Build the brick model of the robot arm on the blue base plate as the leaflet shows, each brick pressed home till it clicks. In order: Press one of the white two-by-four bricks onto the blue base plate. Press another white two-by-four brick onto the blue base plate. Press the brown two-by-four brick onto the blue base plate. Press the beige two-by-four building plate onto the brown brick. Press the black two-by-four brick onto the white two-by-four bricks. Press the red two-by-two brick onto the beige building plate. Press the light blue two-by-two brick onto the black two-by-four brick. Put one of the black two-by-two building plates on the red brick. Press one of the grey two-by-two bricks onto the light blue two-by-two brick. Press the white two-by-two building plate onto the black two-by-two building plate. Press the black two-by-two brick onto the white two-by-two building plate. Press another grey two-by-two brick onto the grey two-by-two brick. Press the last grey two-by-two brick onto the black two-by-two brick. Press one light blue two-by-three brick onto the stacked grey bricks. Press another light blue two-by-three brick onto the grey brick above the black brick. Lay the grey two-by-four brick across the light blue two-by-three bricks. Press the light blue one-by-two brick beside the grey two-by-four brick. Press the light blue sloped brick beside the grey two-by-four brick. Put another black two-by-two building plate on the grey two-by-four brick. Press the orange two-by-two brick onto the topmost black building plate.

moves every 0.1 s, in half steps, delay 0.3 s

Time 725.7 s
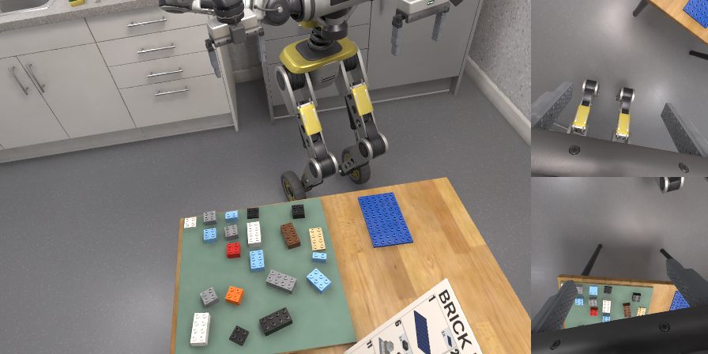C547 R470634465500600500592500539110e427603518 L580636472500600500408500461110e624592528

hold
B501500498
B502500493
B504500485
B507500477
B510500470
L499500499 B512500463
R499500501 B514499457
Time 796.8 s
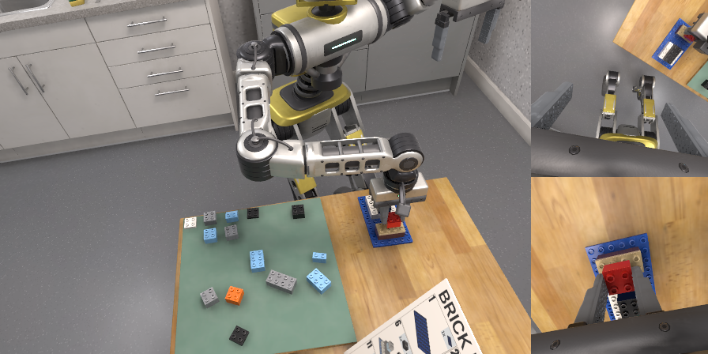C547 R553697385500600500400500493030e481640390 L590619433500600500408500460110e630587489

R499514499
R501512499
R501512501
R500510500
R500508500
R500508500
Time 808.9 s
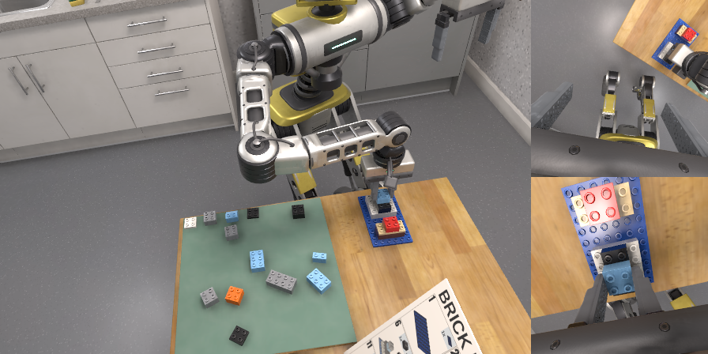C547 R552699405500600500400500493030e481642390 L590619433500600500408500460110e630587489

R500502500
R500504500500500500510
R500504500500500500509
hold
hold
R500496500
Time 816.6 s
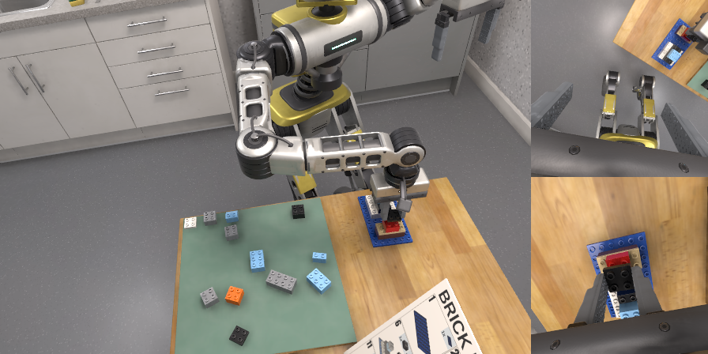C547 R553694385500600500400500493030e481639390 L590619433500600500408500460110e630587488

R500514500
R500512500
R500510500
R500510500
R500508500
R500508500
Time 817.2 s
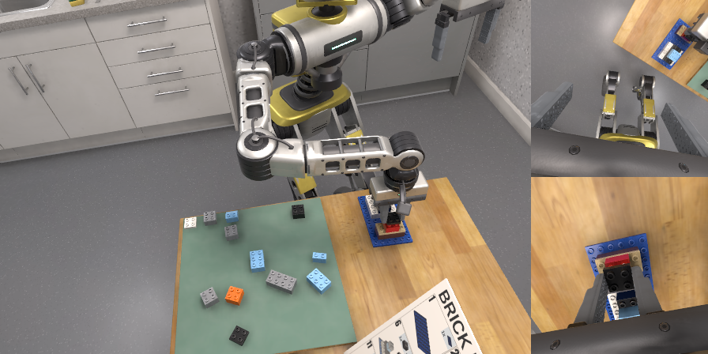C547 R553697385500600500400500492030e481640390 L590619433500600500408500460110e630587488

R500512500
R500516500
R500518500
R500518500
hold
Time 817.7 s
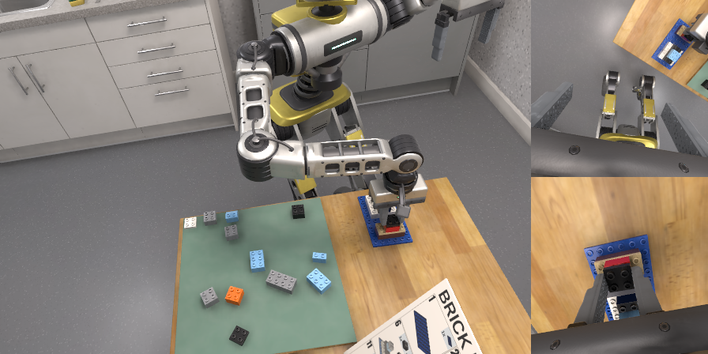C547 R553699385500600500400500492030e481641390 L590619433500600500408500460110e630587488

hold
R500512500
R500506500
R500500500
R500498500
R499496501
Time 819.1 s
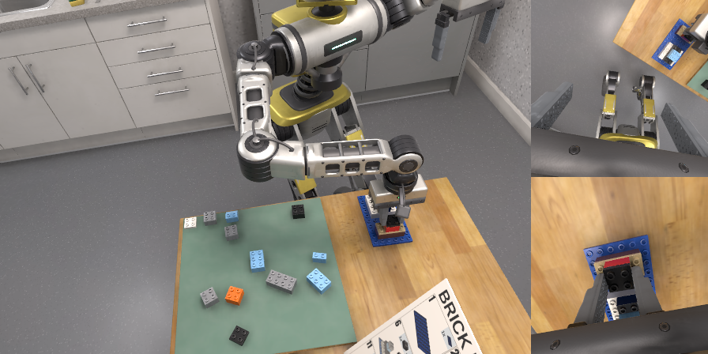C547 R553699385500600500400500492030e481641390 L590619433500600500408500460110e630587488

R500478500
R493454501
R466446504
R433454503500498500507
R412472506
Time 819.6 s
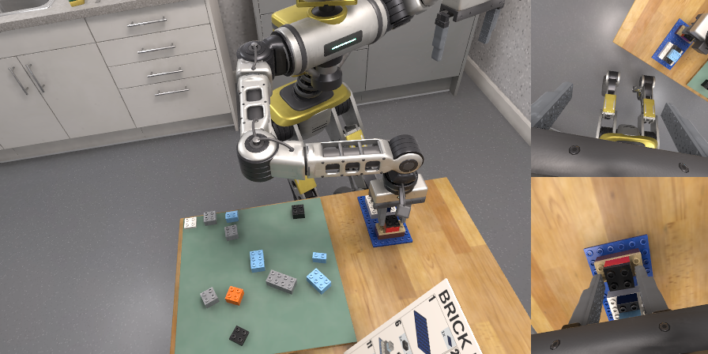C547 R553696385500600500400500492038e480639390 L590619433500600500408500460110e630587488

R402492507500498500500
R398504508501496501500e399492525
R396508507
R398510508501496501500
R398510508
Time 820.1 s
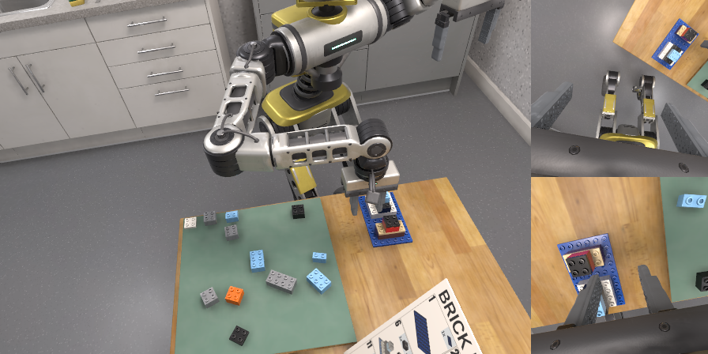C547 R529688387500600499401500490045e457635393 L590619433500600500408500460110e630587489

R399508507500496500500
R398508508500496500500
R396508507501496501500
R398510505501496501500
R399510507
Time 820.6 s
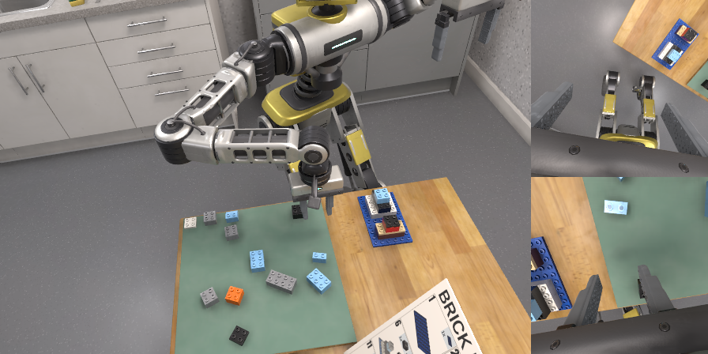C547 R504690388500600499401500487045e431634408 L590619433500600500408500460110e631587489

R398508508500498500500
R398508508500496500500
R399510507
R409514506501498501500e469492570
R425516505
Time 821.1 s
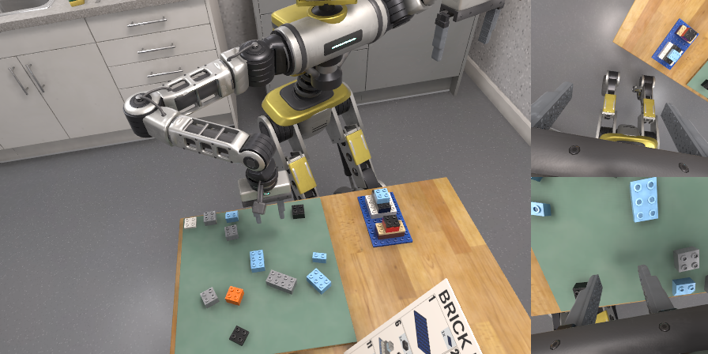C547 R475693390501600500401500484045e413630431 L590619433500600500408500460110e631587489

R449520503
R469522504
R487512501
hold
hold
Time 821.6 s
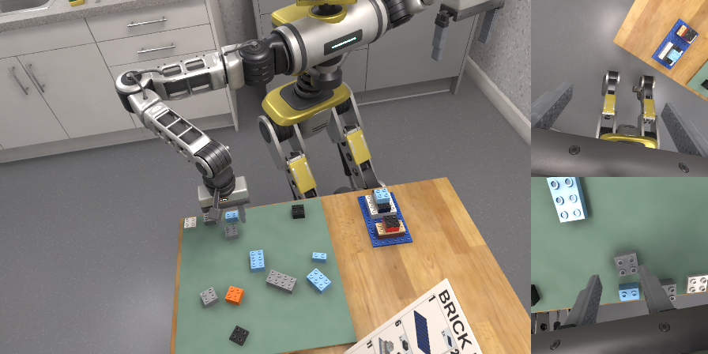C547 R456697391500600500402500482045e408628444 L590619433500600500408500460110e631587489

R500512500500498500500
R500526500
R500532500
R500532500
R500528500
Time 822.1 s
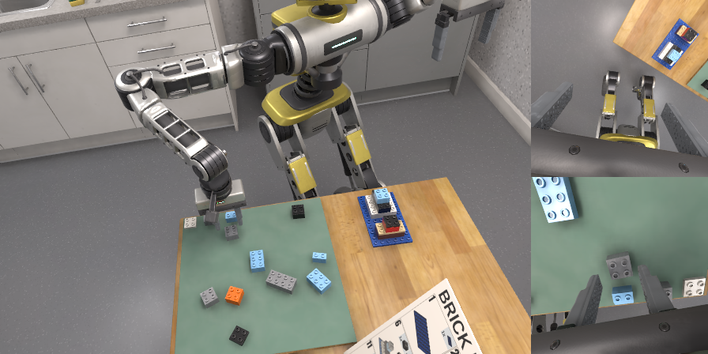C547 R454701391500600500402500482045e408627443 L590619433500600500408500460110e631587489

R500520500
hold
R500502500
R500500500500500500460
R500500500500500500460
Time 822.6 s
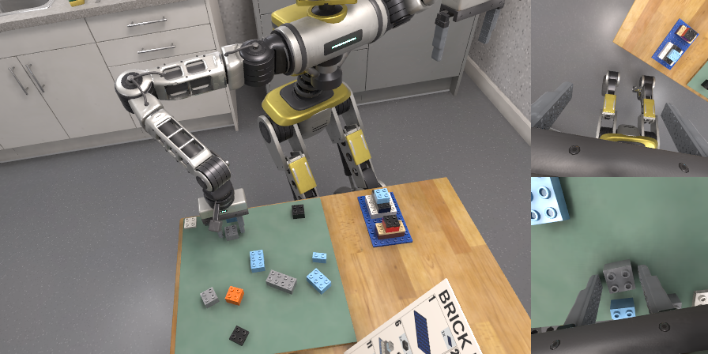C547 R454707391500600500402500482045e409627441 L590619433500600500408500460110e631587489

R500502500500500500460
hold
hold
hold
hold
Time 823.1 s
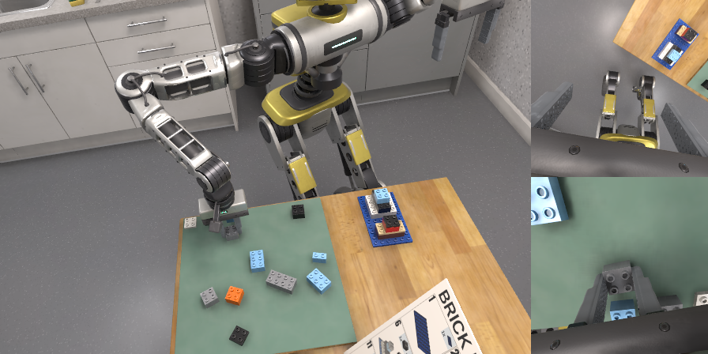C547 R454707391500600500402500482030e409627441 L590619433500600500408500460110e631587489

hold
R500474500
R504448499
R530434498500502500500
R561436497
R585454497500502500500
R601472499500502500500
R608484501500504500500
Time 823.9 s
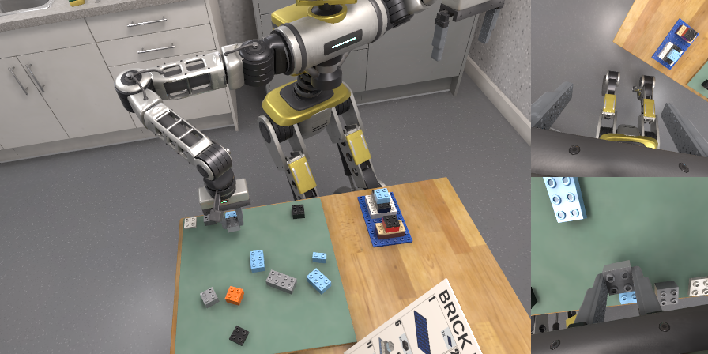C547 R461695391500600500402500482030e409628440 L590619433500600500408500460110e631587489

R607490504
R607492506500504500500
R609492508
R608490511501504499500e580510418
R607492515501504499500e587502426
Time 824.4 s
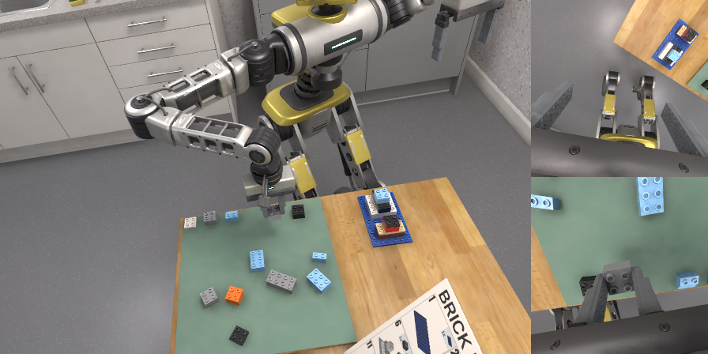C547 R490690392499600500401499486030e422632417 L590619433500600500408500460110e631587488

R605490516499504499500e592504435
R605490519499504499500e594506443
R605492522e601502451
R605492525500504500500e607500458
R600492526
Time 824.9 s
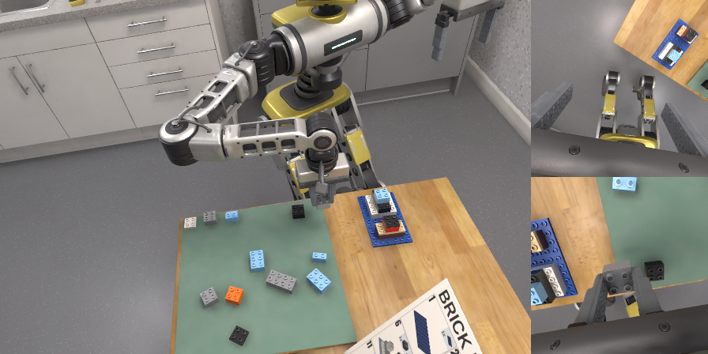C547 R519687396500600500401500489030e447634397 L590619433500600500408500460110e631587488

R593494527500502497500
R581500525500502497500
R564508521
R542516514
R522520507
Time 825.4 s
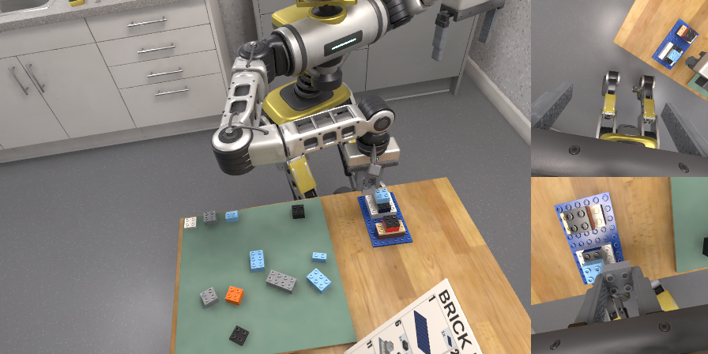C547 R547686404500600500400500492030e474635390 L590619433500600500408500460110e630587488

R508516503
R504512502
R500508500
R500506500
hold
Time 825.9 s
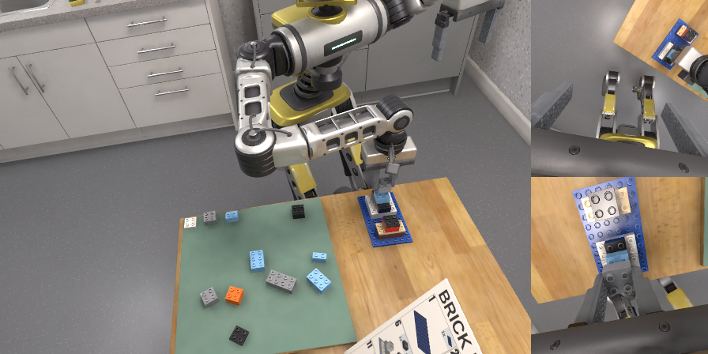C547 R551690405500600500400500492030e481637390 L590619433500600500408500460110e630587488

hold
R499500499
hold
hold
hold
R500506500
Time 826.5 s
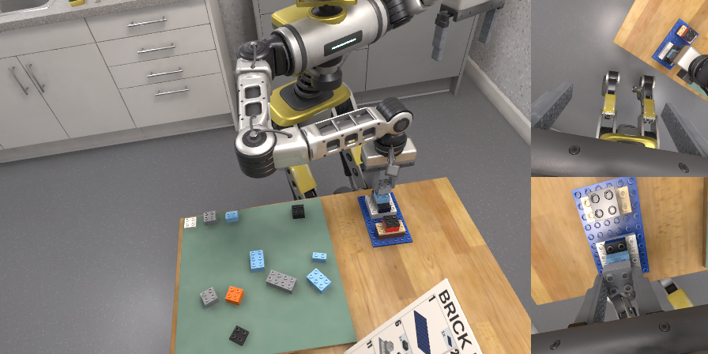C547 R551690405500600500400500492030e481638390 L590619433500600500408500460110e630587488

R500512500
R500514500
R500510500
R500508500
R500508500
R500512500
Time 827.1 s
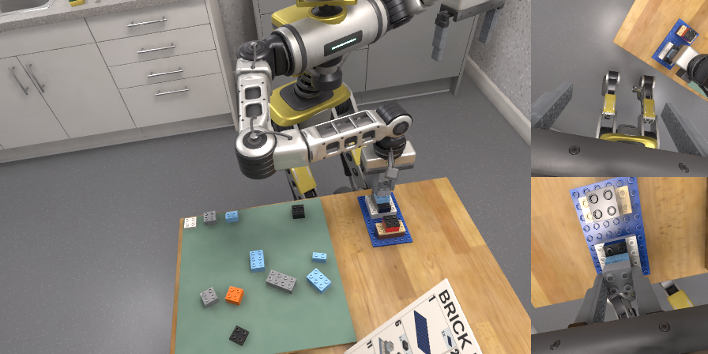C547 R551693405500600500400500492030e481639390 L590619433500600500408500460110e630587488

R500516500
R500518500
R500516500
hold
hold
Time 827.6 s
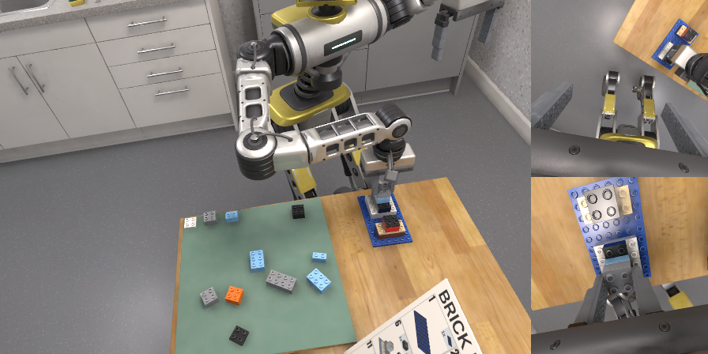C547 R551694405500600500400500492030e481640390 L590619433500600500408500460110e630587488

R500510500
R500504500
R500500500
R500496500
hold
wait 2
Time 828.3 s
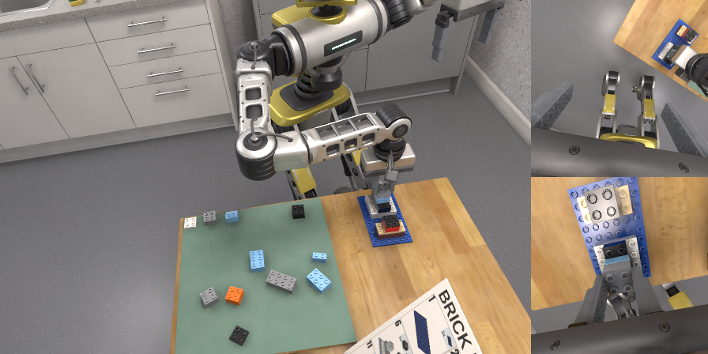C547 R551694405500600500400500492030e481640390 L590619433500600500408500460110e630587489

R500502500
R500504500500500500510
R500504500500500500509
hold
hold
R500496500
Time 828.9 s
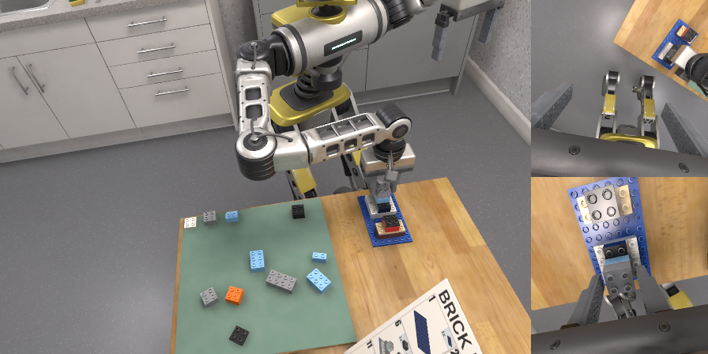C547 R551694405500600500400500492039e481640390 L590619433500600500408500460110e630587488

R500474500
R492450497
R461448484
R430458469500500500507
R407478462
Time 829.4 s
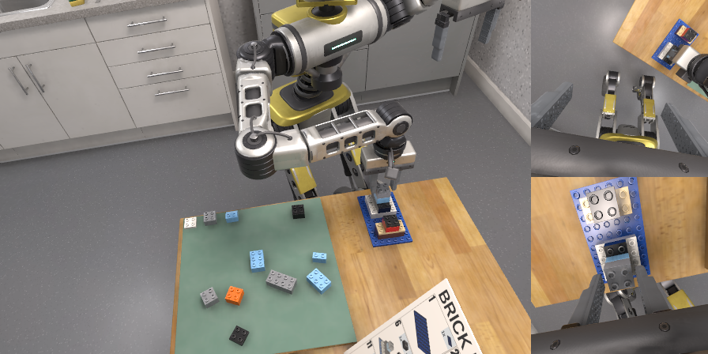C547 R551689405500600500400500492039e480637390 L590619433500600500408500460110e630587488

R399496461
R396508464
R396512470
R395512475e401490548
R395510478
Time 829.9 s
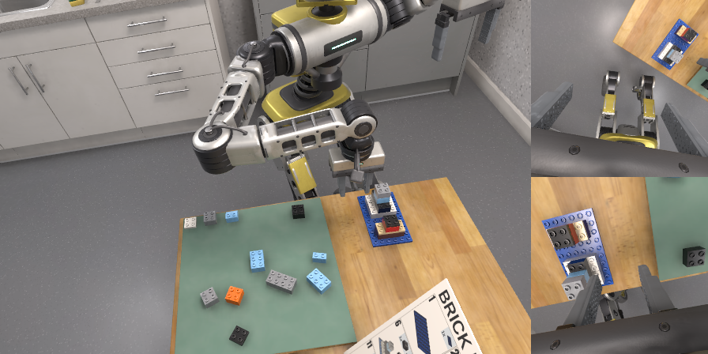C547 R526684395501600500400501492046e454635394 L590619433500600500408500460110e630587489

R393510482
R390512488
R390512493
R391512498
R392510502
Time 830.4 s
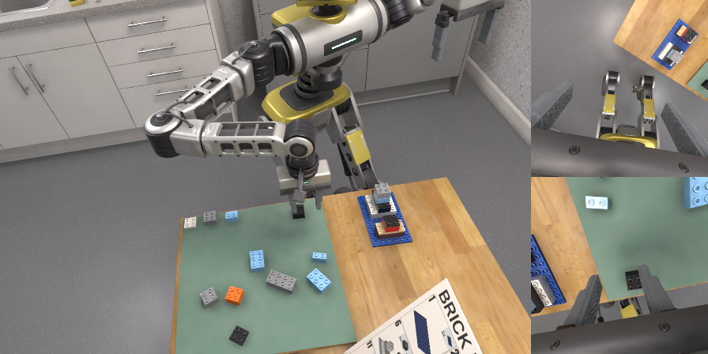C547 R497687390501600500400501492046e428633411 L590619433500600500408500460110e630587489

R392510508
R392510513
R391510516
R393512521e473490591
R394512525
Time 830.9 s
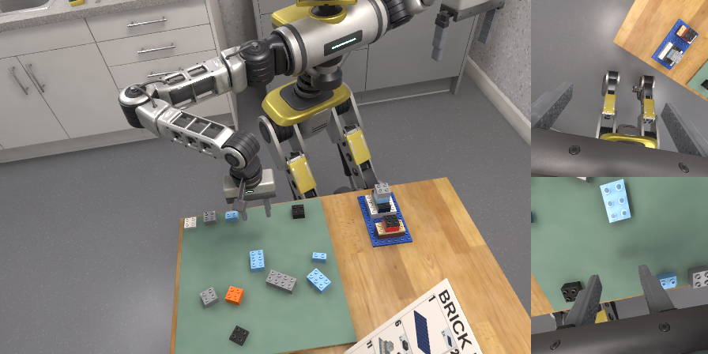C547 R467690391501600500400501492046e411629436 L590619433500600500408500460110e630587489

R395510529
R399512534500498503500
R409514533
R422518532
R446522524e502500536
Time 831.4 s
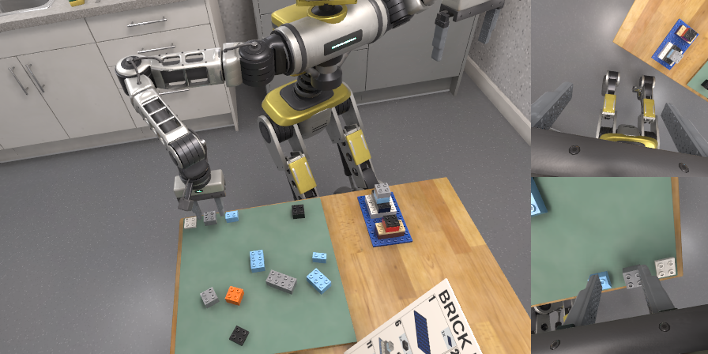C547 R438693398500600500400500491046e406625461 L590619433500600500408500460110e631587489

R469522514
R486514505
hold
hold
hold
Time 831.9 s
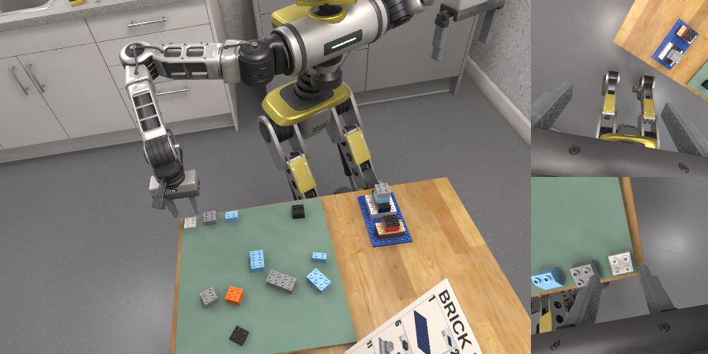C547 R425698403500600500400500491046e406624470 L590619433500600500408500460110e631587489

R501518499
R501536499
R500540500
R499534501
R500526500
R500518500
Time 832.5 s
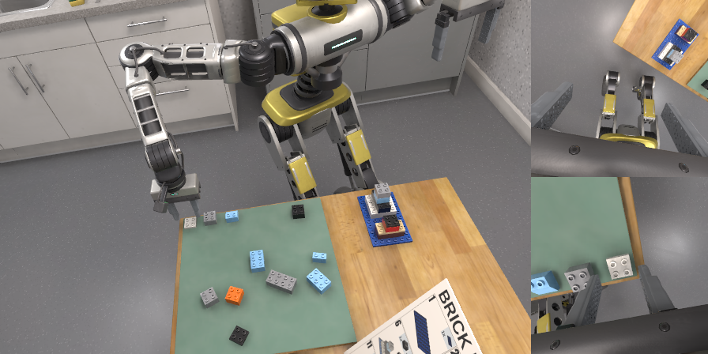C547 R425703403500600500400500491046e406624468 L590619433500600500408500460110e631587489

R500510500
hold
hold
R500500500500500500460
R500500500500500500460
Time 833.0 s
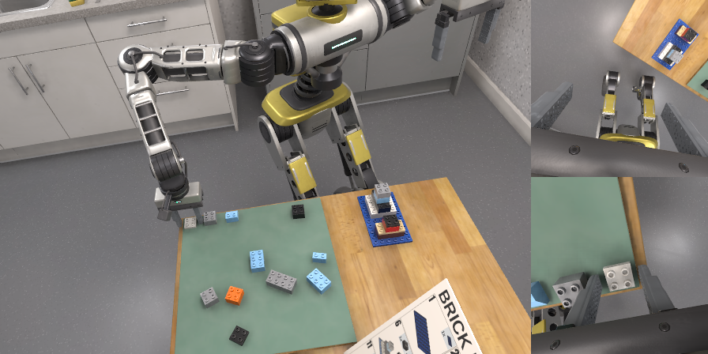C547 R425709403500600500400500491046e406624466 L590619433500600500408500460110e631587489

R500502500500500500460
hold
hold
hold
R500474500e501502513
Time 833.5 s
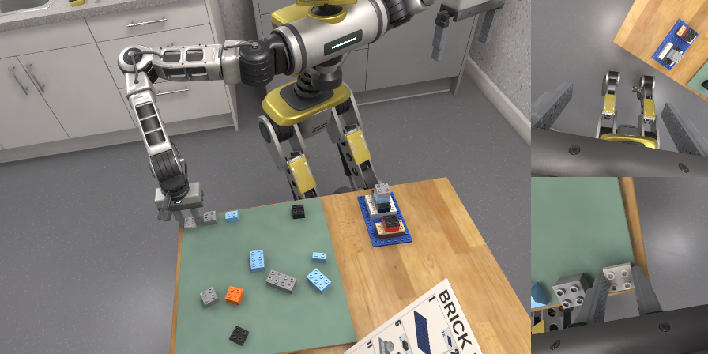C547 R425709403500600500400500491030e406624466 L590619433500600500408500460110e631587489

R504448499e502502517
R527436492e499500508
R553436485
R578454476
R592472474
R599484473
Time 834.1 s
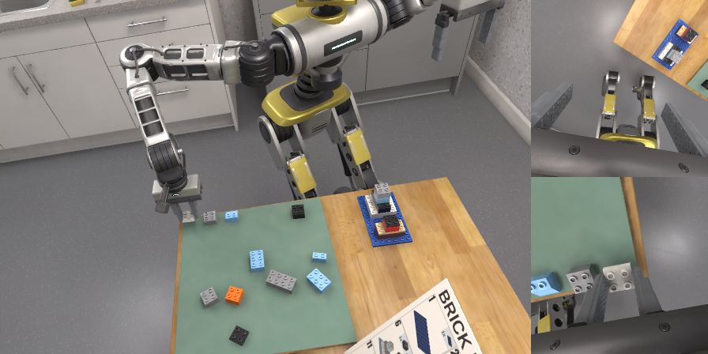C547 R429698402500600499400500491030e406624467 L590619433500600500408500460110e630587489

R602490476
R602492476
R602492476
R603492478
R603492481
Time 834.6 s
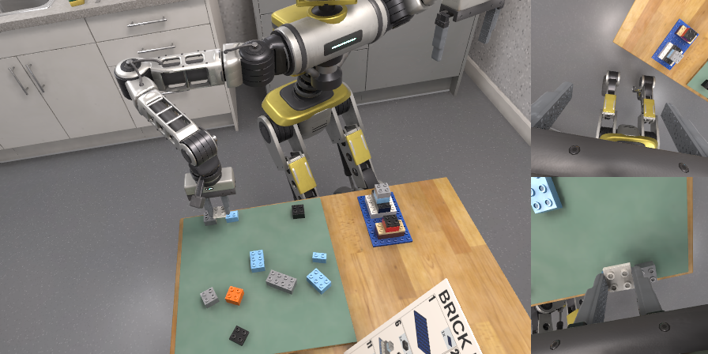C547 R458691395499600500400499491030e408627445 L590619433500600500408500460110e630587489

R604492482500502497500
R603490483
R604490485
R604492485e577510415
R603492486e584500423
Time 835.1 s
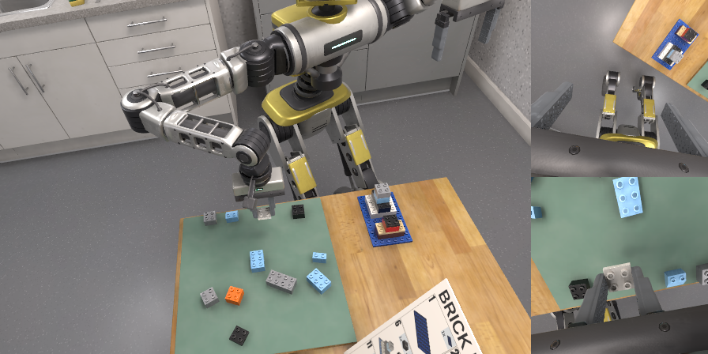C547 R484689390500600500400500492030e420632419 L590619433500600500408500460110e630587489

R603490489e589502432
R604490491
R604492493
R604492493
R604492493
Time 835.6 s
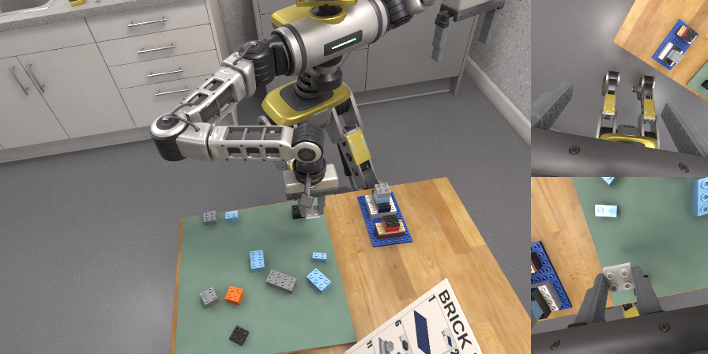C547 R515686386500600501400500492030e444634399 L590619433500600500408500460110e630587488

R601492496
R592494498
R578500500
R564508500
R543516500
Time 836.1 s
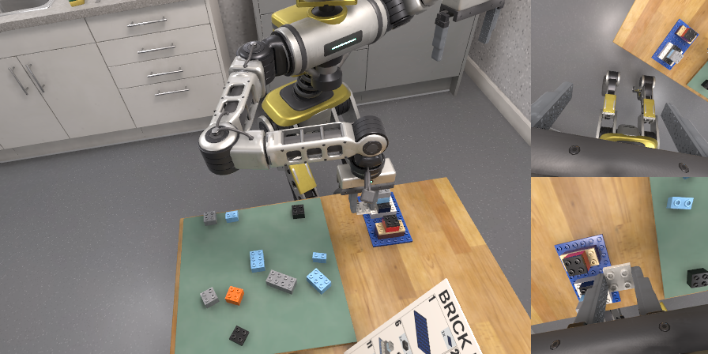C547 R540684386500600501400500492030e471635390 L590619433500600500408500460110e630587488

R523520499
R508516501
R501512501
R500508500
R499506499
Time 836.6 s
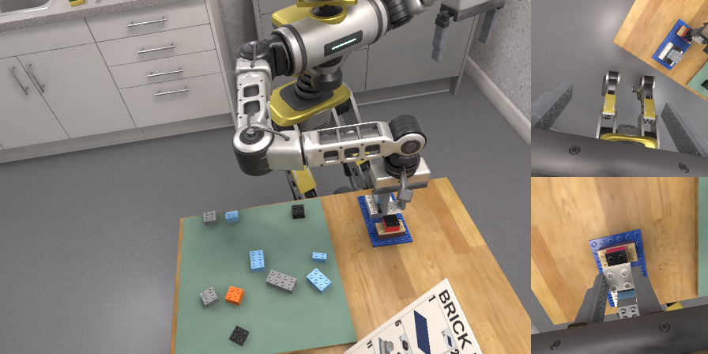C547 R553688385500600500400500492030e481636390 L590619433500600500408500460110e630587488

R500504500
hold
hold
R500510500
R500520500
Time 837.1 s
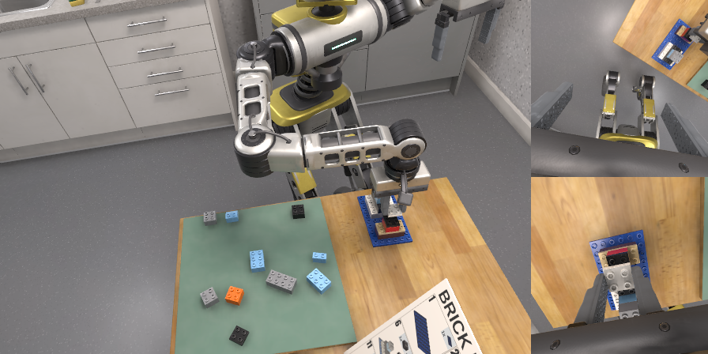C547 R553689386500600500400500492030e481637390 L590619433500600500408500460110e630587488

R500524500
R500520500
R500516500
R500514500
R500512500
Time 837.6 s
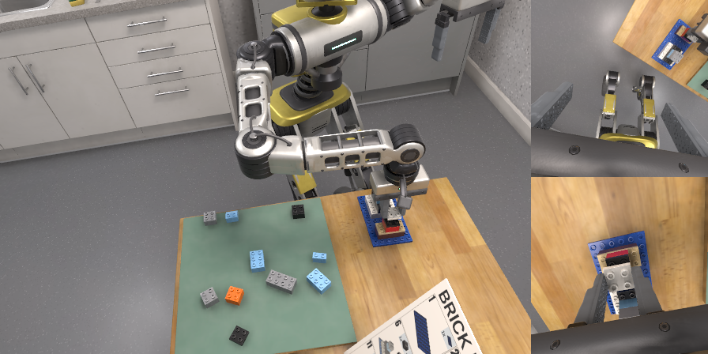C547 R553693386500600500400500492030e481639390 L590619433500600500408500460110e630587488

R499508499
R499508499
R500508500
R500512500
R500516500
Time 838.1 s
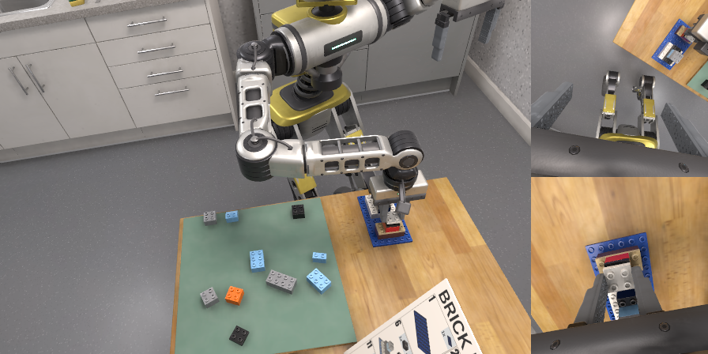C547 R553696385500600500400500492030e481641390 L590619433500600500408500460110e630587488

R500520500
R500518500
hold
hold
R500512500
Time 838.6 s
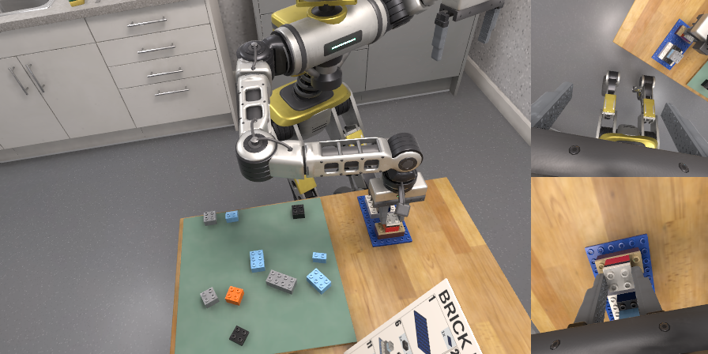C547 R553698385501600500400501492030e481641390 L590619433500600500408500460110e630587488

R500506500
R500502500
R500498500
R500496500
hold
R501498501
hold
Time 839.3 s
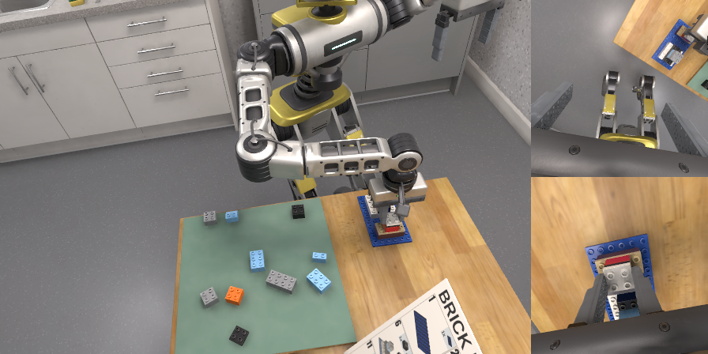C547 R553697385500600500400500492030e481641390 L590619433500600500408500460110e630587488

hold
hold
R500502500
R500506500500500500510
R500504500500500500508
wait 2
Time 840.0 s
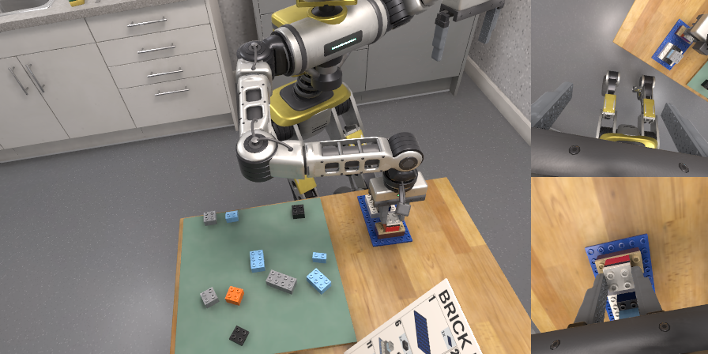C547 R553698386500600500400500492041e481641390 L590619433500600500408500460110e630587488

R500496500
R500478500
R496456501
R480440507
R459440515
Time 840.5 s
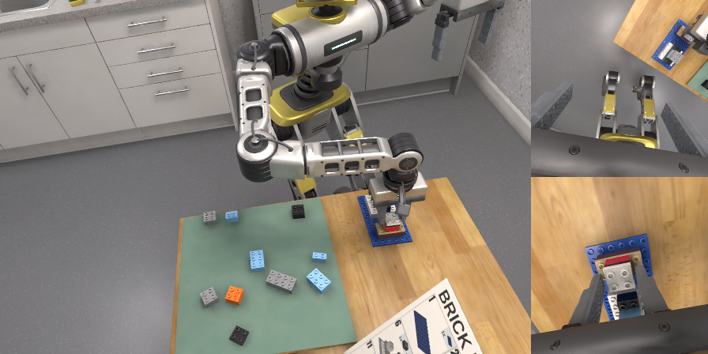C547 R553696386500600500400500492038e481640390 L590619433500600500408500460110e630587488

R435464523500502500500e439478503
R416494529501502501507e413490510
R407512531501502501500
R406520533
R407524534500502500500
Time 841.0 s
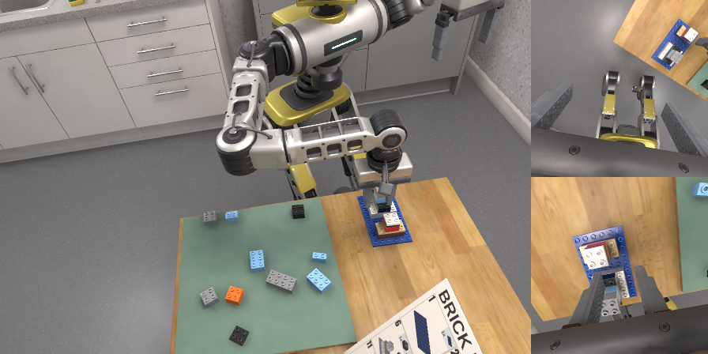C547 R539685390500600500400500493045e467635391 L590619433500600500408500460110e631587489

R409524533500504500500
R409524533
R410524532501502501500
R420524528
R435526523501502501500
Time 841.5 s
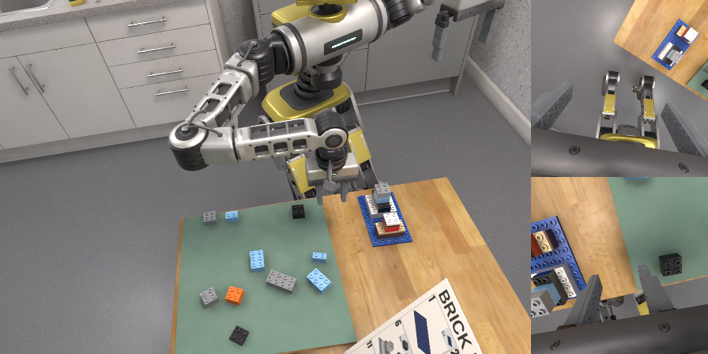C547 R514691399501600499400501495045e441636400 L590619433500600500408500460110e631587489

R455526516
R475524508
R490514504
hold
hold
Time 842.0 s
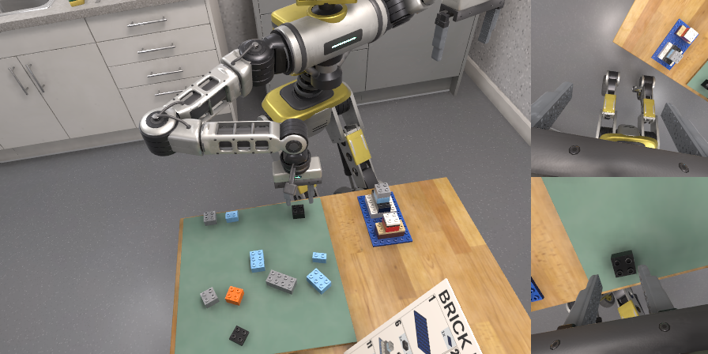C547 R499698404500600500400500497045e427635412 L590619433500600500408500460110e631587489

R500512500
R497526500
R497534500500502500500
R500532500
R501526501
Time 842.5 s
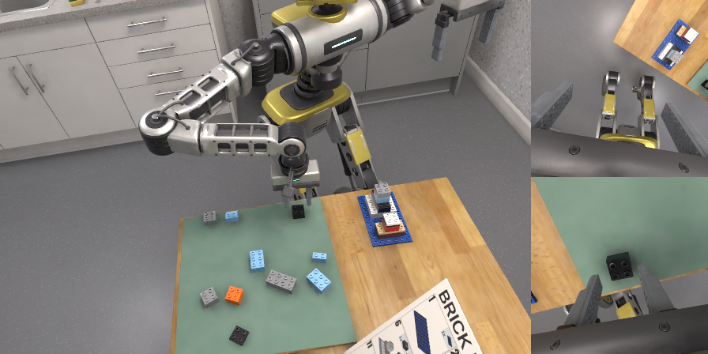C547 R498701404500600500400500497045e427636412 L590619433500600500408500460110e631587489

R500518500
R500510500
hold
hold
R500500500500500500460
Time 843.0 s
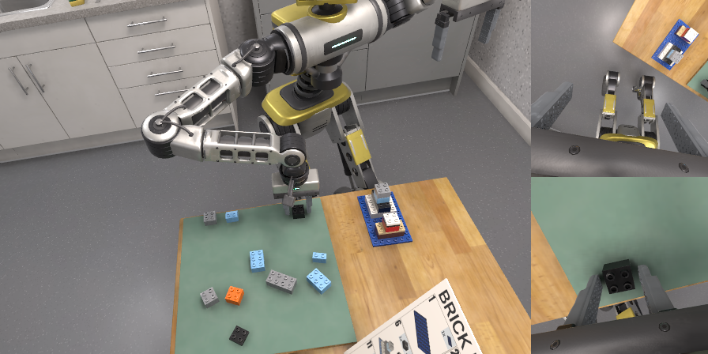C547 R498707405500600500400500497045e428638411 L590619433500600500408500460110e631587489

R499500499500500500460
R499500499500500500460
hold
hold
hold
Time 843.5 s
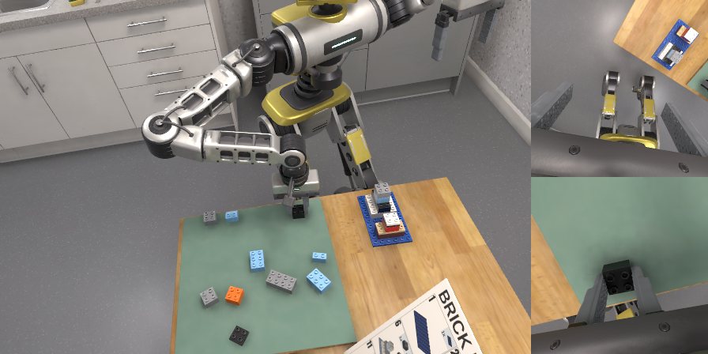C547 R498707404500600500400500497030e428638411 L590619433500600500408500460110e631587489

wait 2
R504478499
R513456497
R535446488500498500500
R561446478
R578452473500498500500e574498442
R587462471500498500500e587492441
R590470468500498500500
